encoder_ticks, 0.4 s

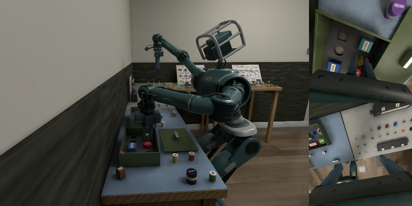R joints 151 55 -116 89 -56 116 -146, 381 -335 319, 0 0 -100, 0 -100 0, 110. L joints 88 59 -82 94 89 -96 -48, 484 332 43, 0 0 -100, -99 -13 0, 17. Torso joints 247. Base. Camera 506 1070 400, -7 -96 -26, -100 7 0
3762,2670,730,3062,1406,3364,391,110,3045,2718,1119,3113,3061,950,1501,17,247,0,0,2048

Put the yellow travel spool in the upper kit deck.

3762,2670,730,3062,1406,3364,391,110,3045,2718,1120,3113,3060,950,1501,31,247,0,0,2048
